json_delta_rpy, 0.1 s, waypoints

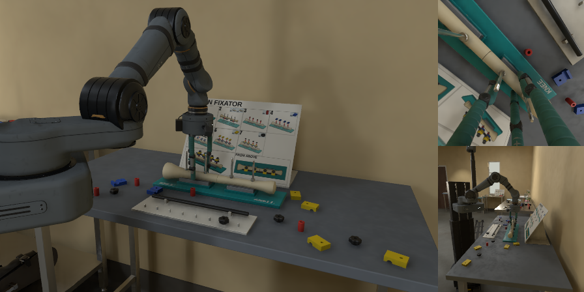R 516 301 898, -1 -1 -100, -75 -66 1, 44. Base. Camera 109 -679 1273, 43 87 -26, 90 -44 2

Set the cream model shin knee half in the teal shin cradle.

{"arm": {"position": {"x": 0.0, "y": 0.1, "z": 0.9}, "rotation": {"roll": 0.1, "pitch": 0.3, "yaw": 0.0}, "grip": 0.46}}
